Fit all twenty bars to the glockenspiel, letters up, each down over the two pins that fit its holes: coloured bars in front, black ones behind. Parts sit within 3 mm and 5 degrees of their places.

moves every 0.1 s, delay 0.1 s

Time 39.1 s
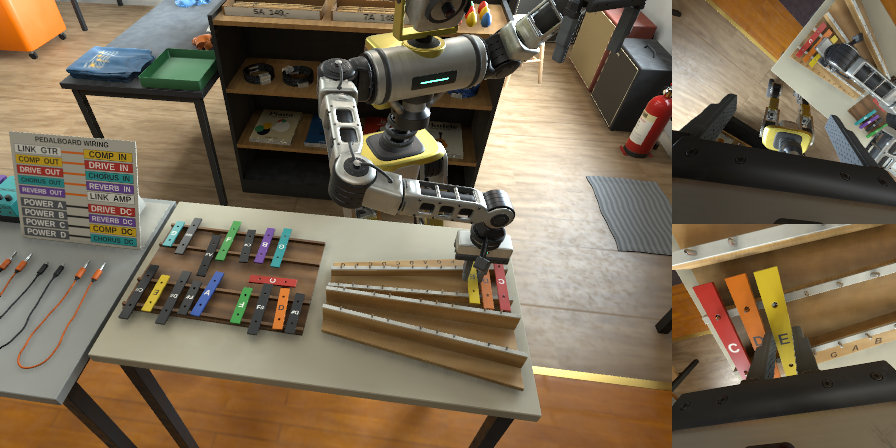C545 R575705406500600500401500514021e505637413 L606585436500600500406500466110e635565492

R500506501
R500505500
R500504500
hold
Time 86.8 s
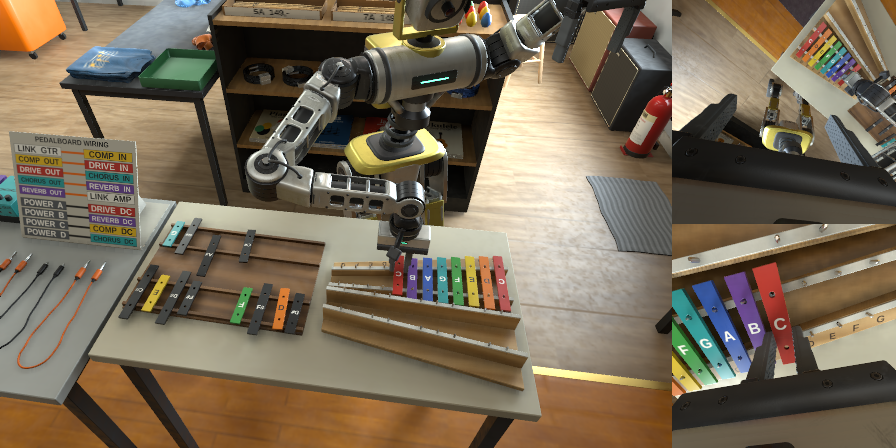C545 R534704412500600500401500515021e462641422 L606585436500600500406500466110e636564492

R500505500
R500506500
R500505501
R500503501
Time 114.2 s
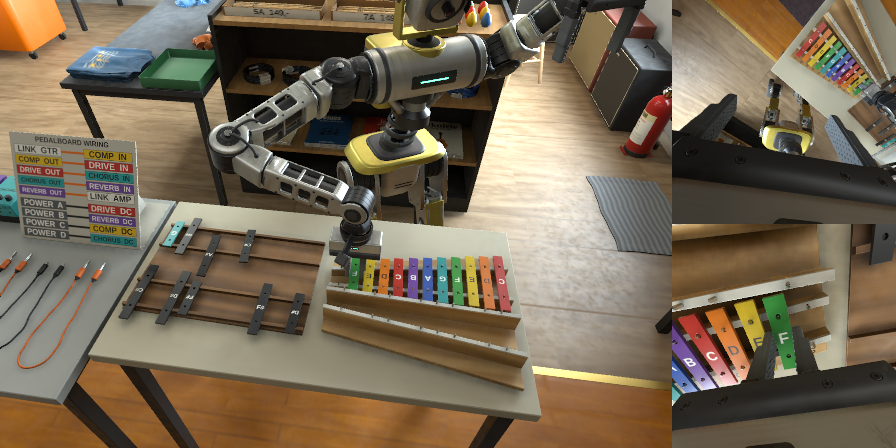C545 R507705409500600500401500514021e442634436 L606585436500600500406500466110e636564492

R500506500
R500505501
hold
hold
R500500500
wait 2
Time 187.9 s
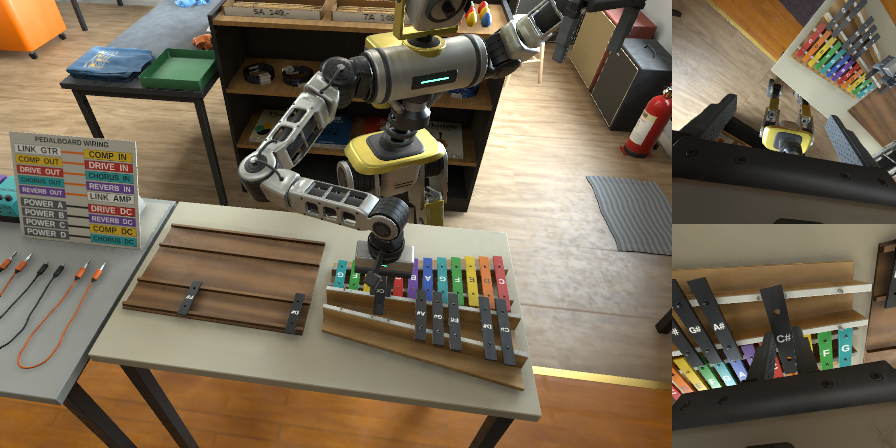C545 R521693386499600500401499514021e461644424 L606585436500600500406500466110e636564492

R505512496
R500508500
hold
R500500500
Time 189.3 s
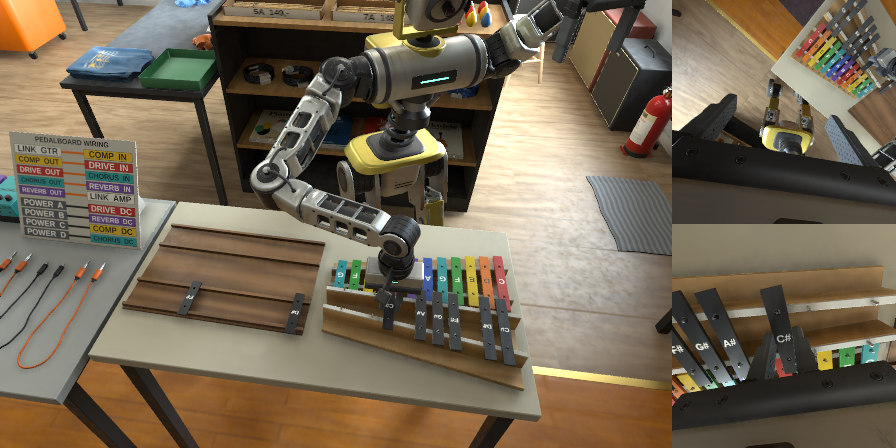C545 R525700383500600500401500514021e465647423 L606585436500600500406500466110e636564492

hold
hold
R500500500500500500515
R500500500500500500507
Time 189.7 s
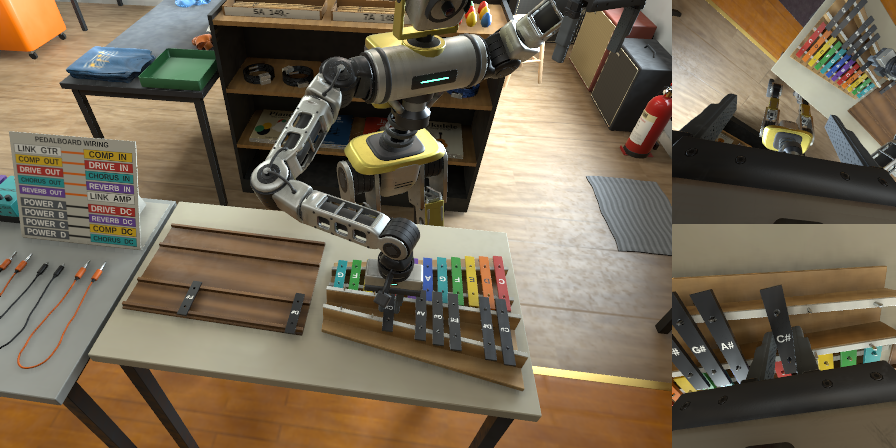C545 R525702383500600500401500514021e465648423 L606585436500600500406500466110e636564492

hold
hold
hold
R500493500
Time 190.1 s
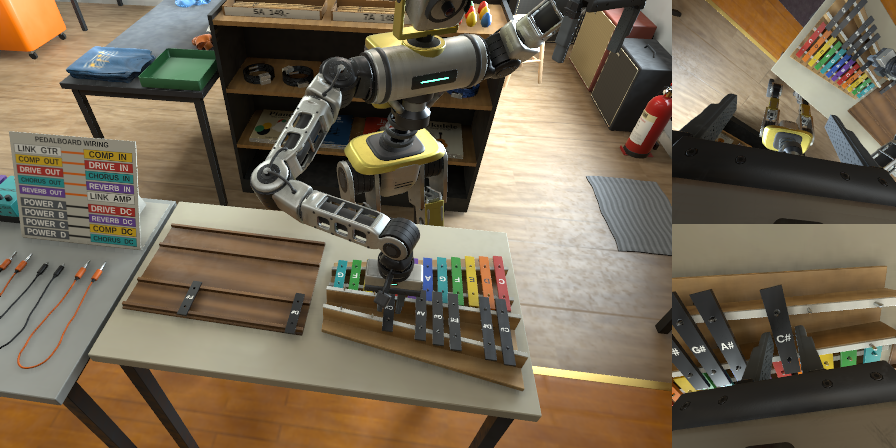C545 R525702383500600500401500514028e465648423 L606585436500600500406500466110e636564492

R499485500
R490478501
R478477503500500500504
R463481504
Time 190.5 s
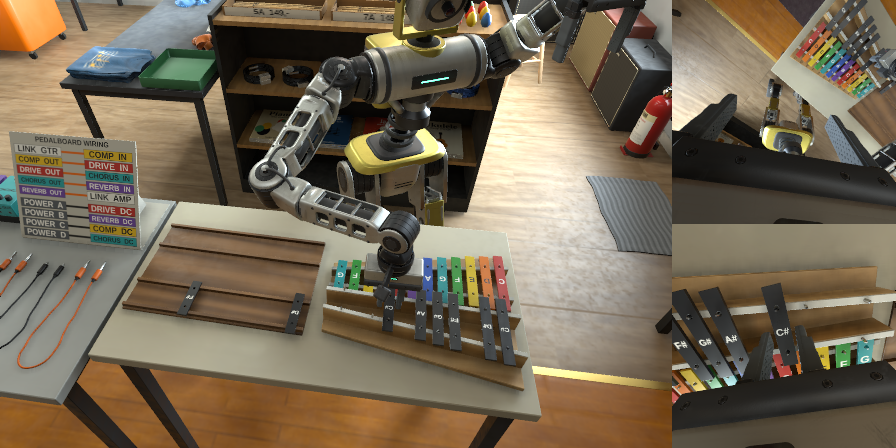C545 R524696383500600500401500514028e463646423 L606585436500600500406500466110e636564492

R451487505
R444494506501501500500
R443498507
R443503507
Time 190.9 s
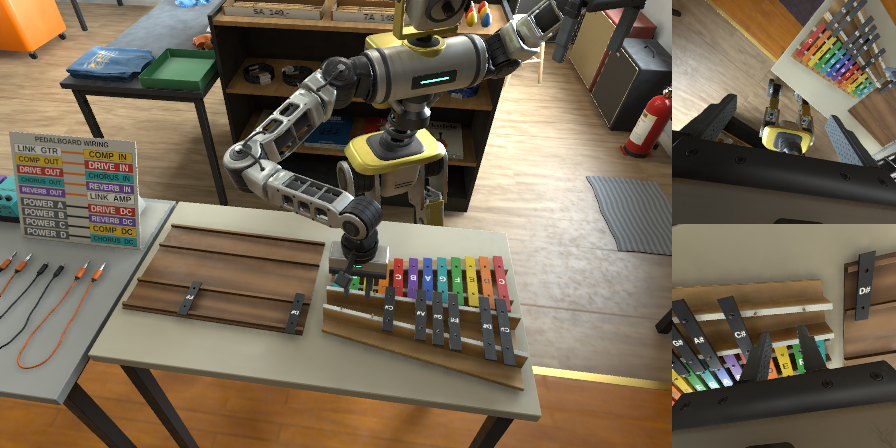C545 R504690385500600500401500515032e449640431 L606585436500600500406500466110e636564492

R443507506
R448517505500501500500
R457528504
R472534503
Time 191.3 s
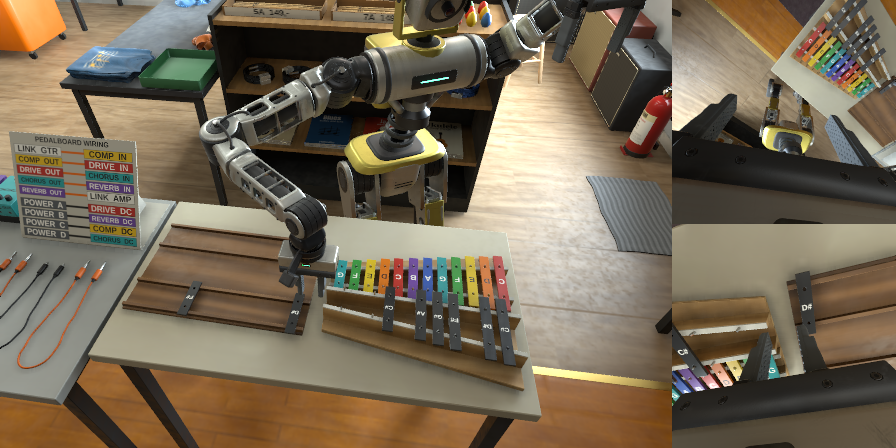C545 R481694387500600500401500516032e436634444 L606585436500600500406500466110e636564492

R485534502
R494527501
R499518500
R501509499
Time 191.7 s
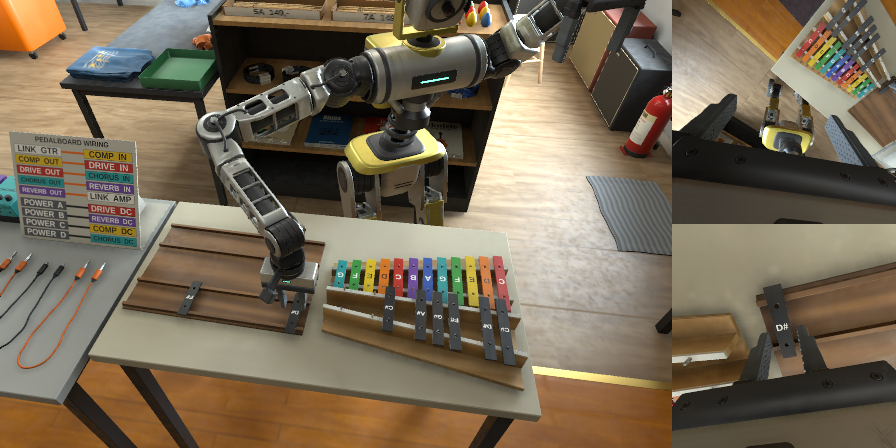C545 R473707388500600500401500516032e434634447 L606585436500600500406500466110e636564492

hold
hold
hold
R501503500
R502506500
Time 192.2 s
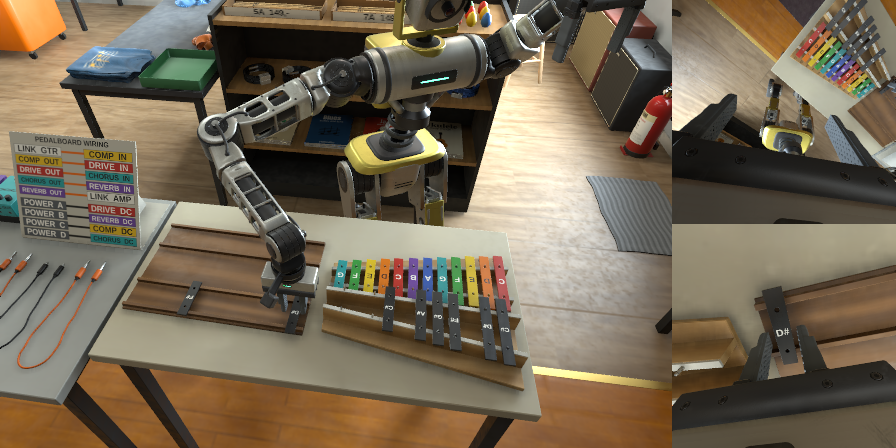C545 R473709388500600500401500516032e435635446 L606585436500600500406500466110e636564492

R501508500
R500509500
R501507500
R501504500
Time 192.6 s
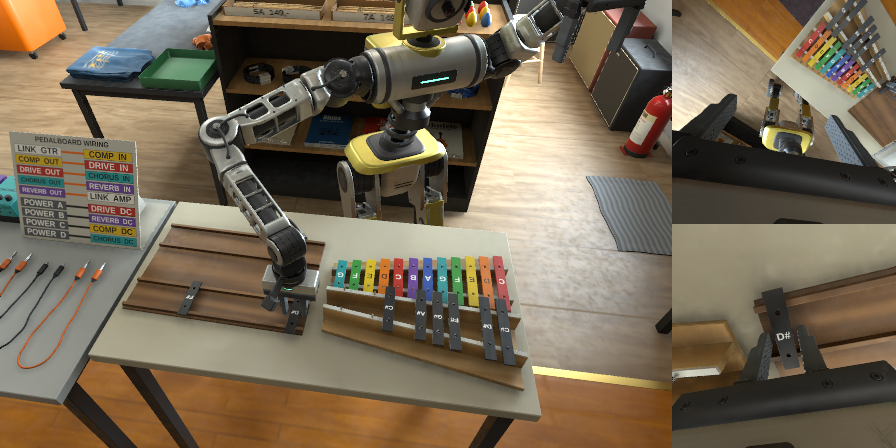C545 R473712388500600500401500516032e435636446 L606585436500600500406500466110e636564492

hold
hold
R500500500500500500468
hold
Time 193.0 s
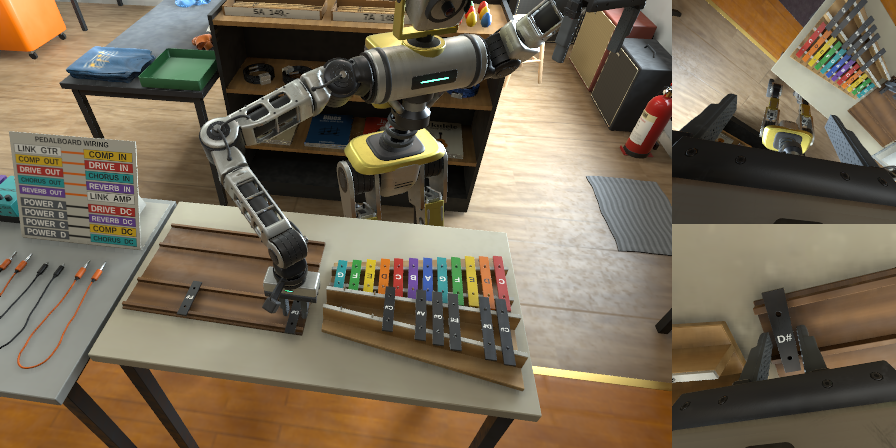C545 R473713388500600500401500516032e436637446 L606585436500600500406500466110e636564492

hold
hold
R500499500
R500493499
R500484499
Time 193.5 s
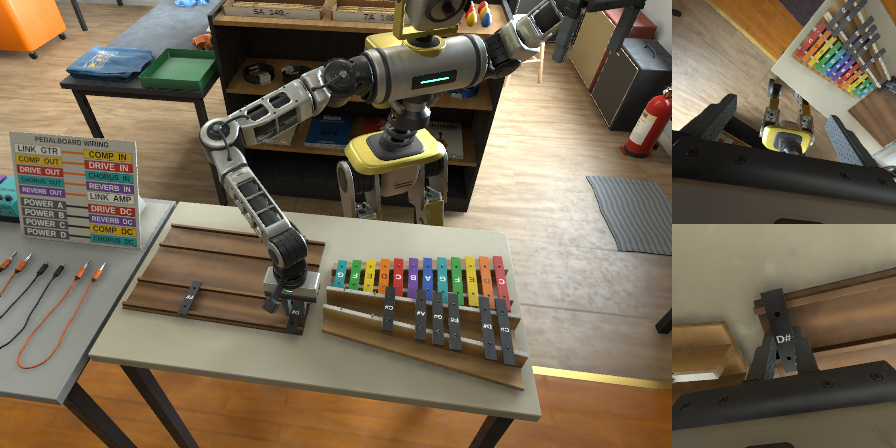C545 R474713388500600500401500516021e436637446 L606585436500600500406500466110e636564492

R503472500
R508464500
R517461499
R527463498
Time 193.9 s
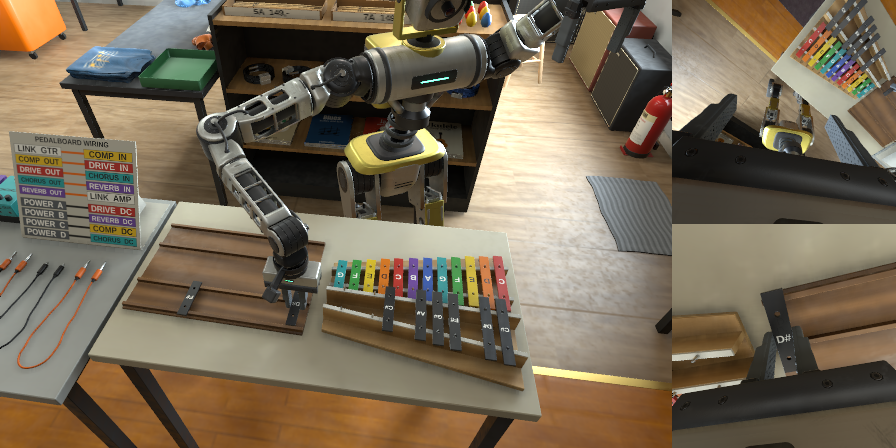C545 R475703388500600500401500516021e435634446 L606585436500600500406500466110e636564492

R538472496500499500500e514505481
R545483495e520507475
R549493496500499500500e525512473
R550500497500499500500
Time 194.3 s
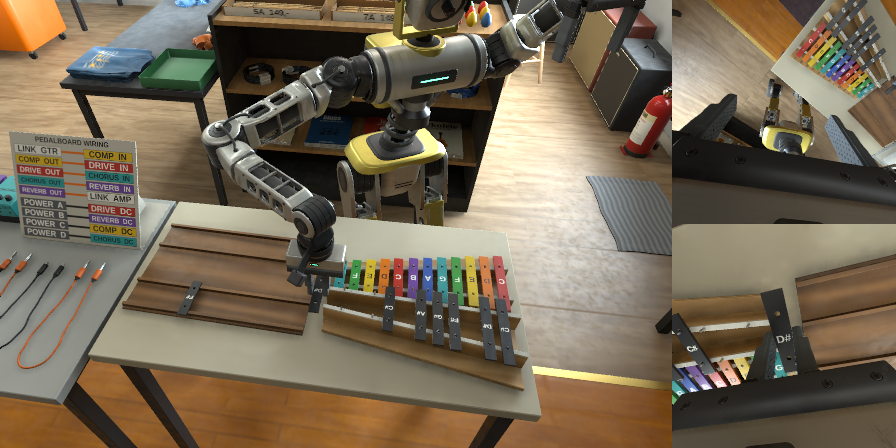C545 R490691387500600500401500515021e440635439 L606585436500600500406500466110e636564492

R548504497
R543506496500499500500
R535510497
R525513498
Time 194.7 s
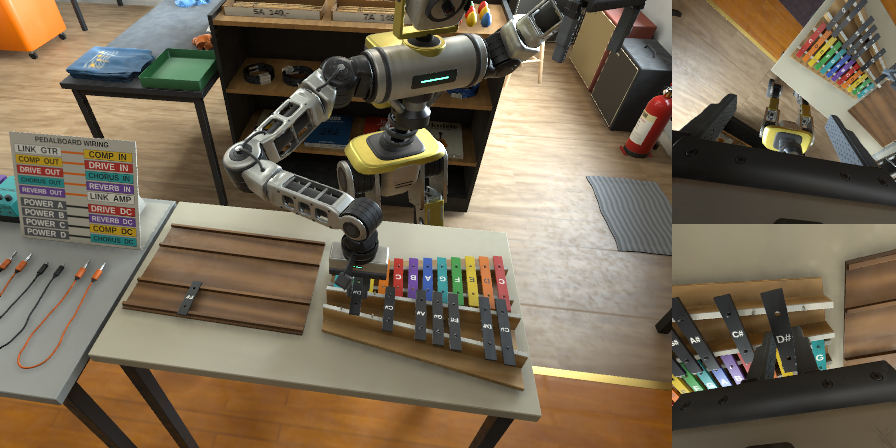C545 R510692385500600500401500514021e452642429 L606585436500600500406500466110e636564492

R513512499
R505510500
R501506500
hold
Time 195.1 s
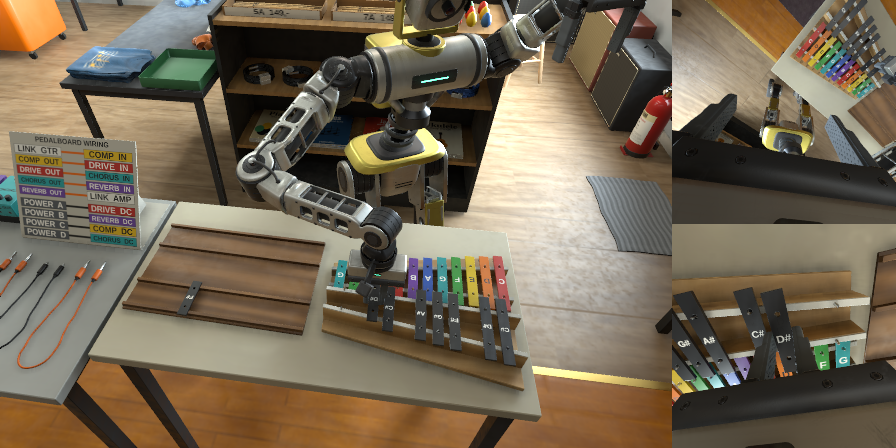C545 R517697385500600500401500514021e458645426 L606585436500600500406500466110e636564492

hold
hold
R500500501
R500501501500501500500
R500503501
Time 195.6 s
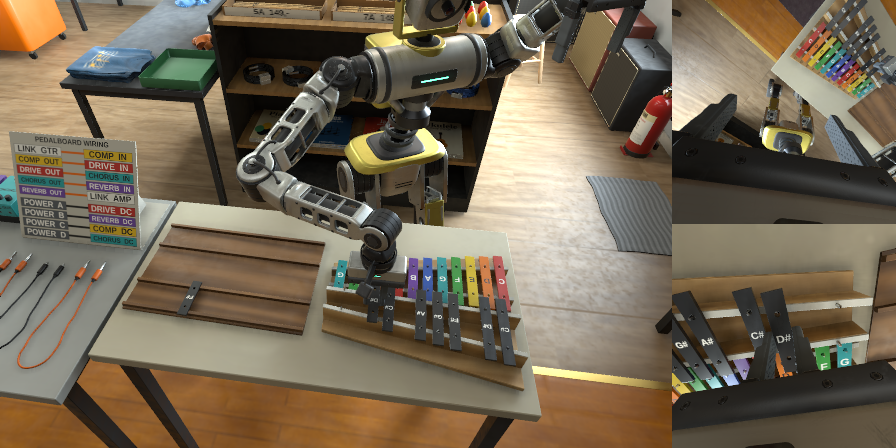C545 R517698385500600500401500514021e457645426 L606585436500600500406500466110e636564492

R500505501
R500506501
R500505501
R500505500
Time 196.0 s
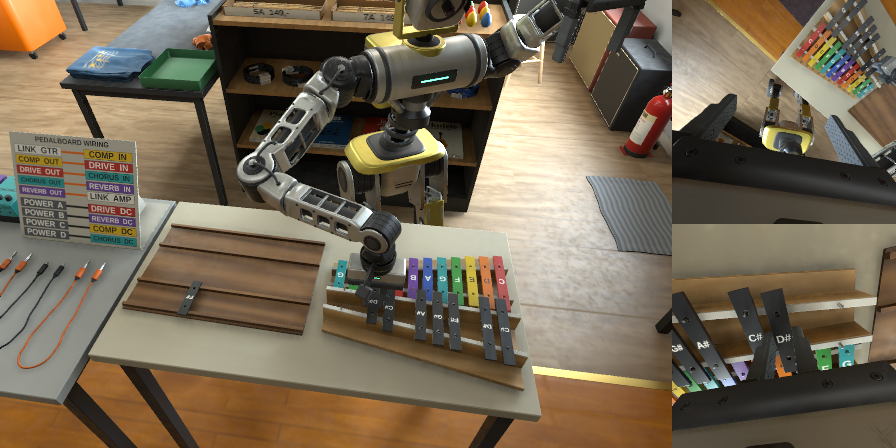C545 R517700386500600500401500514021e457646427 L606585436500600500406500466110e636564492

R500505499
R501505499
hold
R500501500
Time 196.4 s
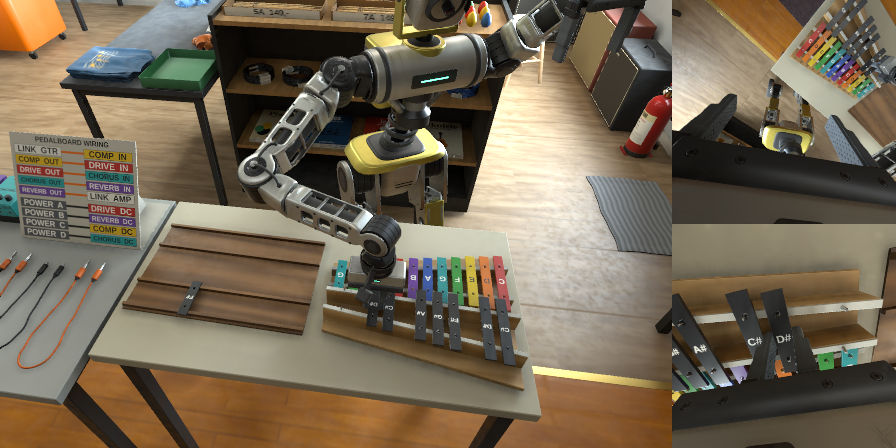C545 R517702385500600500401500514021e458647427 L606585436500600500406500466110e636564492

hold
hold
R500501500500500500515
R500501500500500500504
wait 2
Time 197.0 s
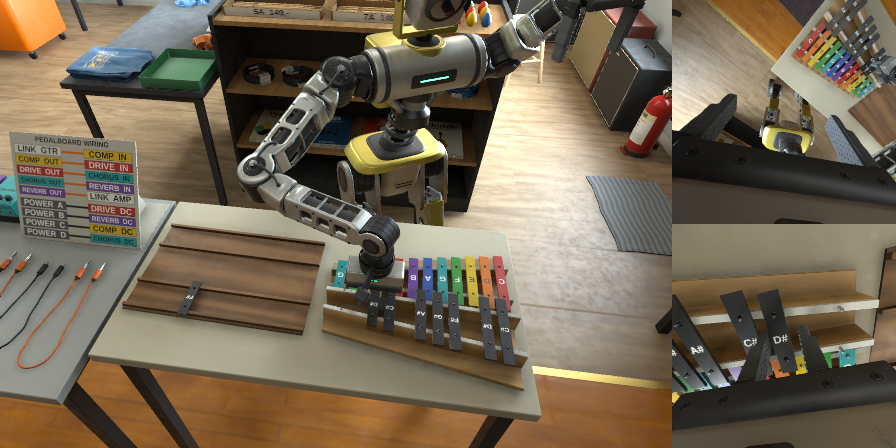C545 R516702385500600500401500515035e457646427 L606585436500600500406500466110e636564492

R500498500
R499490500
R495483500
R487481501
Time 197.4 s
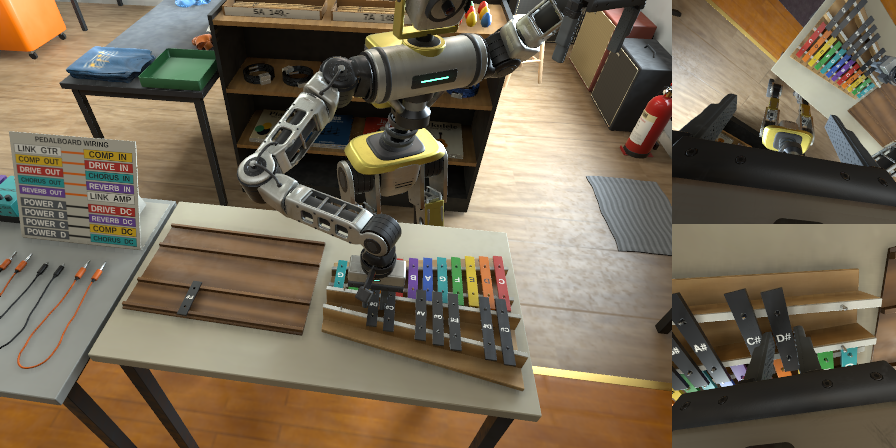C545 R517700385500600500401500514025e458646427 L606585436500600500406500466110e636564492

R475483503
R461487506
R452492507500500500507
R448497507
